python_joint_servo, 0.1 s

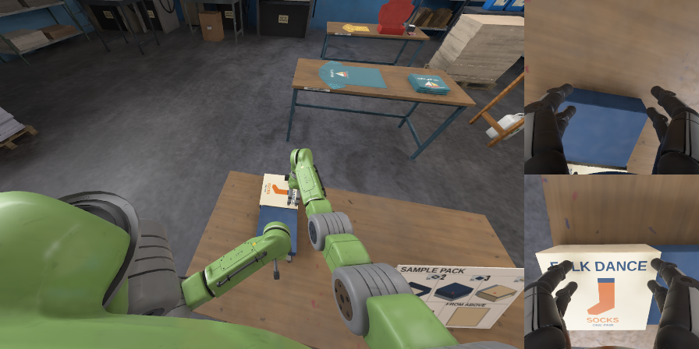R joints -22 39 9 41 145 108 -23, 602 14 92, 0 0 -100, -98 -18 0, 112, tips 18 -64 146, 18 64 147, -18 64 147, -18 -63 147. L joints -42 -56 73 78 36 -114 8, 280 32 93, 4 0 -100, -31 95 -1, 112, tips 18 64 147, 18 -64 147, -18 -64 146, -18 64 147. Torso joints 833. Base. Camera 104 23 852, 58 18 -79, 30 -96 0
right.servo_j([-0.385, 0.686, 0.162, 0.709, 2.539, 1.884, -0.395])
right.gripper.move(0.112)
right.move_thumb(0.018, -0.064, 0.146)
right.move_index(0.018, 0.064, 0.147)
right.move_middle(-0.018, 0.064, 0.147)
right.move_ring(-0.018, -0.063, 0.147)
left.servo_j([-0.727, -0.974, 1.268, 1.366, 0.628, -1.994, 0.133])
left.gripper.move(0.112)
left.move_thumb(0.018, 0.064, 0.147)
left.move_index(0.018, -0.064, 0.147)
left.move_middle(-0.018, -0.064, 0.146)
left.move_ring(-0.018, 0.064, 0.147)
torso.move(0.833)
base.move(0.000, 0.000, 0.000)

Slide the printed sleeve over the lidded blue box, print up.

right.servo_j([-0.376, 0.644, 0.191, 0.744, 2.522, 1.918, -0.421])
right.gripper.move(0.111)
right.move_thumb(0.018, -0.064, 0.147)
left.servo_j([-0.664, -0.971, 1.269, 1.377, 0.653, -2.038, 0.232])
left.move_thumb(0.019, 0.064, 0.147)
torso.move(0.832)
